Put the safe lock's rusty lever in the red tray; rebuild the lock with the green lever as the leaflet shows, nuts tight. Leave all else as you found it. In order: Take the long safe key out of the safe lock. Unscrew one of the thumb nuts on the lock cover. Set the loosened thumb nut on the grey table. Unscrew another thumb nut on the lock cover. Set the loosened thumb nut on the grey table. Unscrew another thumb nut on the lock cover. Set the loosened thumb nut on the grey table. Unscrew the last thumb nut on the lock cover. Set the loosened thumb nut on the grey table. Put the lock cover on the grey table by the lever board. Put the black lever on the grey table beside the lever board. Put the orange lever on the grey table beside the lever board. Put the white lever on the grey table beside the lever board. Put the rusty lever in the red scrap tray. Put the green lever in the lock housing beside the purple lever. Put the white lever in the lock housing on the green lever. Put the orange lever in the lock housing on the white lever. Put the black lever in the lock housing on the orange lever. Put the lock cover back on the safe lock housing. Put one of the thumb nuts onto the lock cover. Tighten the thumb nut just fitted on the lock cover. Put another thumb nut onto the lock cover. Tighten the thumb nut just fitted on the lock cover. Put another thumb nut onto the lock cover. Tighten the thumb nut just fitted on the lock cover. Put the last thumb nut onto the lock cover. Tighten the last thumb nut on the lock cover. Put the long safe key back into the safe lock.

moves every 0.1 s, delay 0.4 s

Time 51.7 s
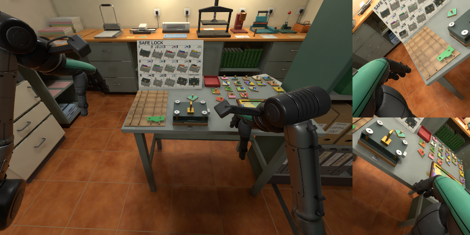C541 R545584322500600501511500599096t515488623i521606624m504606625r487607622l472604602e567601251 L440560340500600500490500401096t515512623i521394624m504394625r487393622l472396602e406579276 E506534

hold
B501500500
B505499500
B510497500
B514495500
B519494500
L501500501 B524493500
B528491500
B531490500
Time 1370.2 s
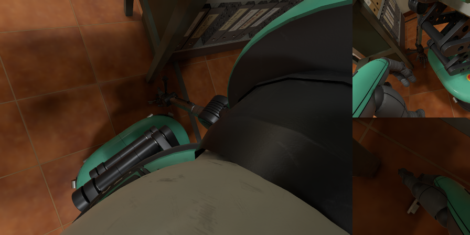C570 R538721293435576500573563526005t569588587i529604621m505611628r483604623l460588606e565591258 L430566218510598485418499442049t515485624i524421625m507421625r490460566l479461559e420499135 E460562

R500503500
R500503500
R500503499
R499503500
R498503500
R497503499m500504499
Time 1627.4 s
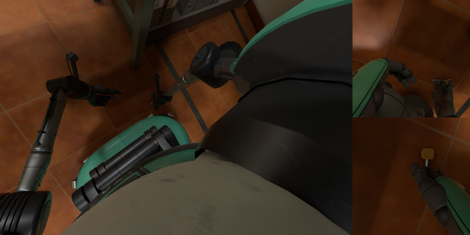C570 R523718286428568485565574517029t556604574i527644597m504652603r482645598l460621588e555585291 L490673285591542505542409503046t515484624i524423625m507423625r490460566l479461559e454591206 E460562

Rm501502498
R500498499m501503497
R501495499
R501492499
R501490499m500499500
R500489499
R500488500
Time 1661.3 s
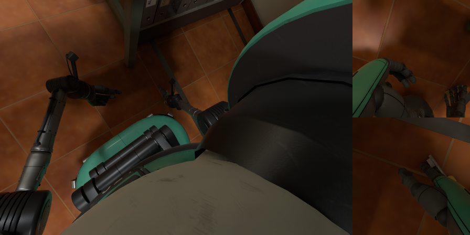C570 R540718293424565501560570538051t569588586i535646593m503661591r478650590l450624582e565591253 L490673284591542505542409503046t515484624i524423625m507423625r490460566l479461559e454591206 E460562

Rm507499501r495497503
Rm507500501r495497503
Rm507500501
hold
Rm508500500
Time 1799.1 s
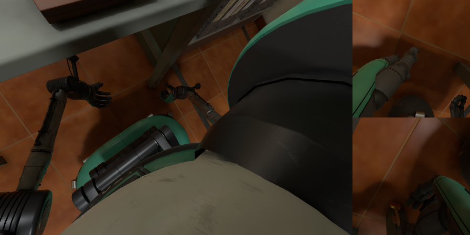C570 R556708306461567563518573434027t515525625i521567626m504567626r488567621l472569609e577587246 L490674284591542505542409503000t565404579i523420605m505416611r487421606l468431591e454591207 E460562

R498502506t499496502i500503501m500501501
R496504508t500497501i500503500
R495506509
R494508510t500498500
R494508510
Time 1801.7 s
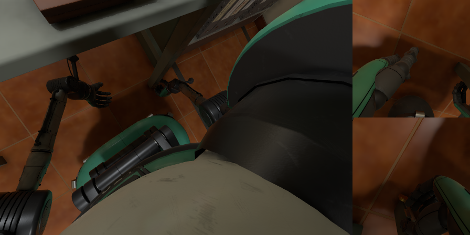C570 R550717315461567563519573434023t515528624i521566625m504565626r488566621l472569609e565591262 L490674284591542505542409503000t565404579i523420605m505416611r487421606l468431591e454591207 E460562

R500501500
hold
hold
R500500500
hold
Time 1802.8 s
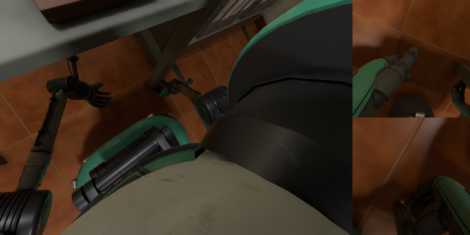C570 R550718315461567563518573434023t515528624i521566625m504565626r488566621l472569609e563591265 L490674284591542505542409503000t565404579i523420605m505416611r487421606l468431591e454591207 E460562

R500499497
R500500497
R501500496
R501500497
R501500497t499501500
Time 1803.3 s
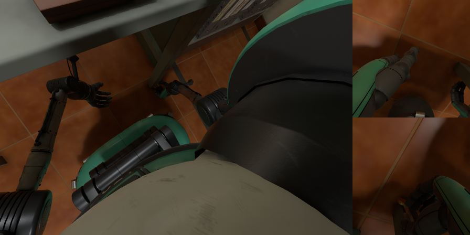C570 R551718313461567563518573434023t516527624i521566625m504565626r488566621l472569609e564592263 L490674284591542505542409503000t565404579i523420605m505416611r487421606l468431591e454591207 E460562

R500500498
R501500497
hold
R501500498
hold
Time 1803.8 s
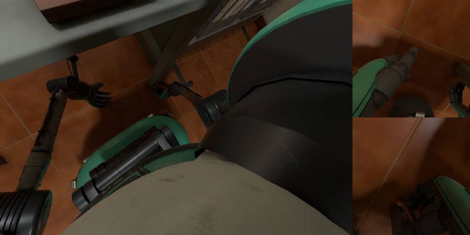C570 R551718312461567563518573434023t516528625i521566625m504565626r488566621l472569609e565592262 L490674284591542505542409503000t565404579i523420605m505416611r487421606l468431591e454591207 E460562

R501500499
hold
hold
hold
R500499500
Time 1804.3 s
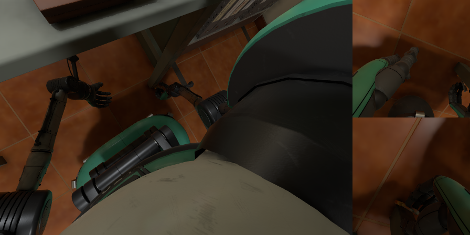C570 R552719311461567563518573434023t515528625i521566625m504566626r488566621l472569609e565592261 L490674284591542505542409503000t565404579i523420605m505416611r487421606l468431591e454591207 E460562

R500499499499500499500
R501499499498500499500
R501499500497499499500
R501499500497499498500
R500499500497500498500t500502500i500498500m500498500r500498500l500497500
R500499499497500499500t500504499i500499500m500498499
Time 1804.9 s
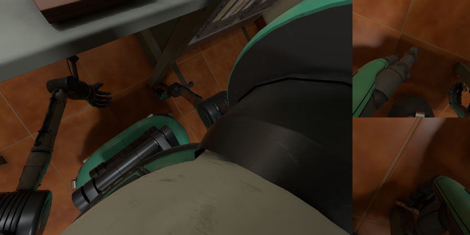C570 R552719310461568563519572434023t515528625i521566625m504566626r488566621l472569609e565591261 L490674284591542505542409503000t565404579i523420605m505416611r487421606l468431591e454591207 E460562

R500499498497500499500t501511497i500495499m500496499
R500499498496499498500t502518494i500491497m500495498
R500499498496499498500t501515495
R500499499496499498500t499491503i500503502m500502501
R501499498496500499500t499491503i500504501m500501501r500498500l500497500
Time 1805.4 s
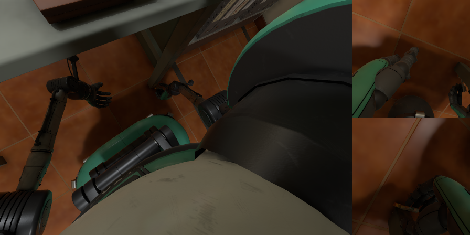C570 R552718310463572558521568430018t515531624i521565625m504564625r488564621l472566609e566591261 L490674284591542505542409503000t565404579i523420605m505416611r487421606l468431591e454591207 E460562

R501499499497500499500t500505499i500497499m500497500r500497500
R501500499497499498500t502521492i499488496m500493498r500498500l500499500
R501500498496499498500
R502499498496500499500t501509497i500494499r500495500l500495500
R502499498497500499500t500499501i500498500m500499500r500494500
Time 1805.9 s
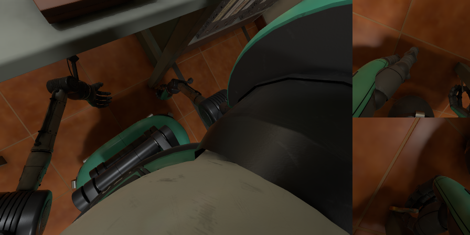C570 R552718309464577553524562425012t515535623i521562625m504562625r488563621l472564609e566591262 L490674284591542505542409503000t565404579i523420605m505416611r487421606l468431591e454591207 E460562

R501500499498499499500t500495502i500500501
R500500499498499499500t500495501i500501500m500500501
R500499500498500499500t500497501i500499500m500499500r500498500l500498500
Ri500501500
Rt499493502i500503501m500503500r500506500l500506500
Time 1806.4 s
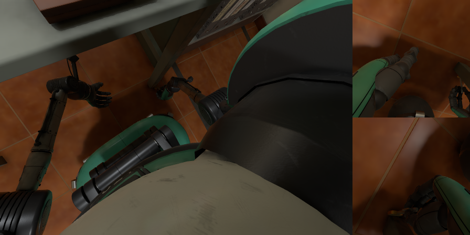C570 R553718308466581548526557422000t516544621i521558624m504559624r488558622l472560609e565591264 L490674284591542505542409503000t565404579i523420605m505416611r487421606l468431591e454591207 E460562

R500500500
hold
hold
Rt500503500i500497500m500498500r500498500l501497500
Rt500506500i500495500m500495500r500495500l501494500
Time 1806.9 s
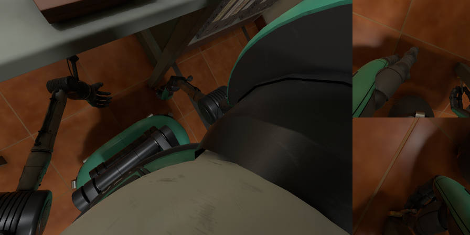C570 R553718308467582546527555421009t515536624i521560625m504560625r488558621l472560609e565591265 L490674284591542505542409503000t565404579i523420605m505416611r487421606l468431591e454591207 E460562

Ri500494500
Rt500505500i500494500m500495500r500495500l500495500
Rt500505500i500494500m500495500r500495500l500495500
Rt500502500i500498499m500495500r500495500l500495500
Rt501504499i500497499m500500499r500494500l500495500
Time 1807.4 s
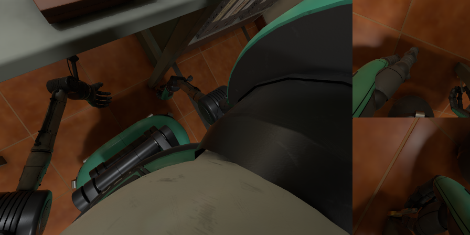C570 R553719308467582546527555421006t515537625i521558626m504558625r488558622l473560609e565591265 L490674284591542505542409503000t565404579i523420605m505416611r487421606l468431591e454591207 E460562

R500500500t501509497i499496498m500500499
Rt501511496i499494498m500499499
Rt501509497
Ri500493498m501496499l500499500
Rt501508497m501496498
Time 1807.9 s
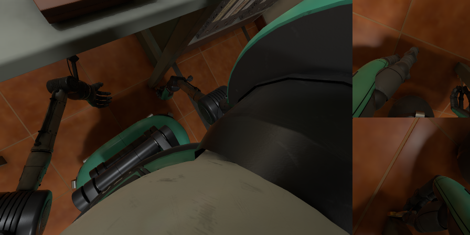C570 R553719307467582546527555421000t515539625i521554626m504555625r488550622l472552610e565591265 L490674284591542505542409503000t565404579i523420605m505416611r487421606l468431591e454591207 E460562

Rt501509497
hold
hold
R500499499
R501498499
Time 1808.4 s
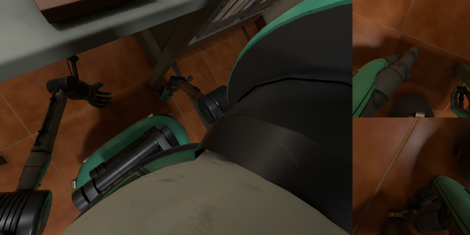C570 R553719308467582546527555421000t515541624i522553626m504555625r488548622l472550609e565591265 L490674284591542505542409503000t565404579i523420605m505416611r487421606l468431591e454591207 E460562

R501497499
R501496499
R502495497
R502494497
R502493498
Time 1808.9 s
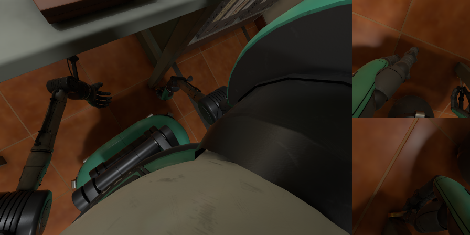C570 R553718307467582546527555421000t515541624i522553626m504554625r488548622l472550609e566591264 L490674284591542505542409503000t565404579i523420605m505416611r487421606l468431591e454591207 E460562

R502493497
R502494497e509497494
R501495498
R501496498
R502497498
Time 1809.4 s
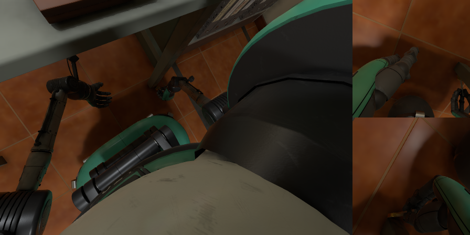C570 R554715306467582546527555421000t515541624i522553626m504554625r488548622l472550609e569591259 L490674284591542505542409503000t565404579i523420605m505416611r487421606l468431591e454591207 E460562

hold
hold
R500499500
hold
hold
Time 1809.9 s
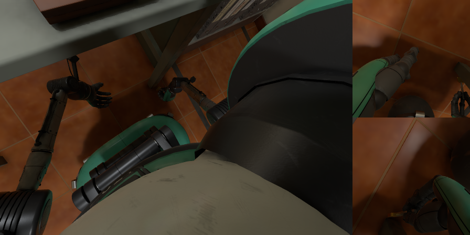C570 R555714305467582546527555421000t515541624i522553626m504554625r488548622l472550609e572590257 L490674285591542505542409503000t565404579i523420605m505416611r487421606l468431591e454591207 E460562

R500497499500497500500t502510497i499493497
R501493499500495499500
R501491499500494498500e503499490
R501490499500493498500e502499489
R501490498500492498500e505498491
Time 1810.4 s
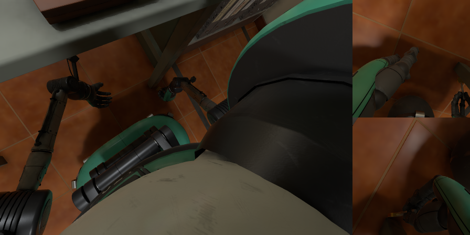C570 R555713305467582546528555421000t515541624i522553626m504554625r488548622l472550609e572590257 L490674285591542505542409503000t565404579i523420605m505416611r487421606l468431591e454591207 E460562

R502489499500492498500e508497493
R501490498499492499500e507497493
R501490498500491499500e505498492
R501490498500492498500e503498491
R500490498500493498500e502498492
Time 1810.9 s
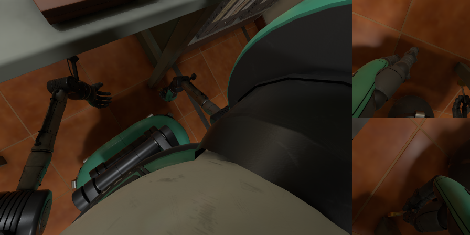C570 R556709304464584541539553425000t515541624i522553626m504554625r488548622l472550609e575589252 L490674285591542505542409503000t565404579i523420605m505416611r487421606l468431591e454591207 E460562

R500491498500493499500e503498494
R501493499500494499500e504498496
R501496500500497499500
hold
R500499500
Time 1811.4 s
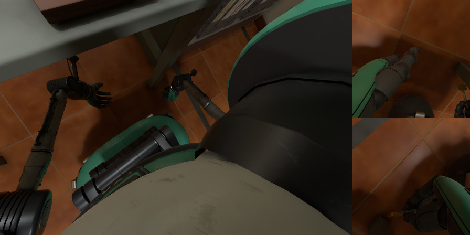C570 R556704303461585535551551431000t515541624i522553626m504554625r488548622l472550609e577587248 L490674285591542505542409503000t565404579i523420605m505416611r487421606l468431591e454591207 E460562

hold
B499500500
B491502498
B477506494
B462509491
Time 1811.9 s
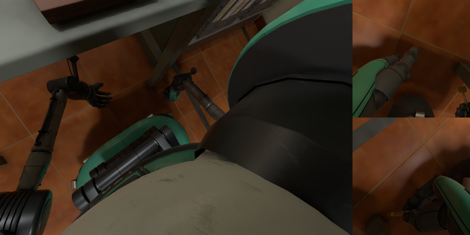C570 R556702303460586533555551434000t515541624i522553626m504554625r488548622l472550609e578587248 L490674285591542505542409503000t565404579i523420605m505416611r487421606l468431591e454591207 E460562

B453511489
B451511489
B457510490
B469508493
B485505496
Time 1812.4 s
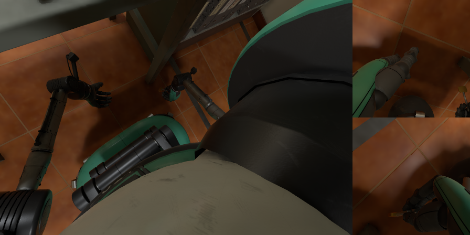C570 R556702303460586533555551433000t515541624i522553626m504554625r488548622l472550609e580587245 L490674285591542505542409503000t565404579i523420605m505416611r487421606l468431591e455591205 E460562

B491506496
B487515493
B476526488
B469535484
B465539482
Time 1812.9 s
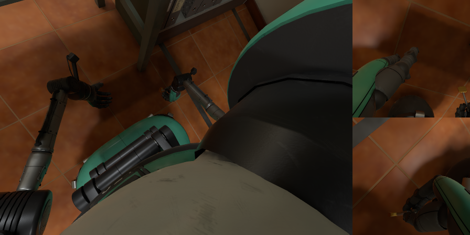C570 R556702303460585533555551434000t515541624i522553626m504554625r488548622l472550609e578587247 L490674285590542505542409503000t565404579i523420605m505416611r487421606l468431591e454591207 E460562

B466539482
B469535483
B476528486
B485517492
hold
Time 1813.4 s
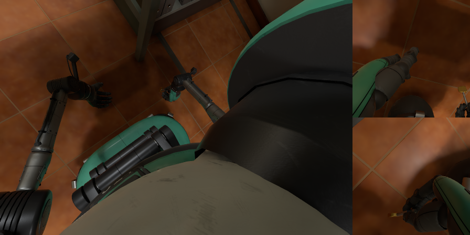C570 R556702303460586533555551433000t515541624i522553626m504554625r488548622l472550609e578587245 L490674285591542505542409503000t565404579i523420605m505416611r487421606l468431591e454591205 E460562

hold
hold
hold
R498496502500496499500 L496498499501501502500
R496495504499493498500 L492498499502502503500
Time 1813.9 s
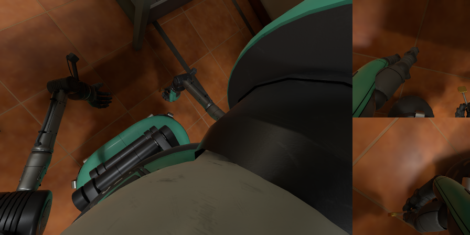C570 R556702303460586533555551434000t515541624i522553626m504554625r488548622l472550609e578587248 L490674285591542505542409503000t565404579i523420605m505416611r487421606l468431591e454591207 E460562

R495494505498491498500 L489498498502503504500
R495493505498490497500 L488497497502504505500
R494493505499490497500 L488496496502504505500
R494493505499490497500 L488496496502503505500
R493493505499489497500 L487497497503503505500
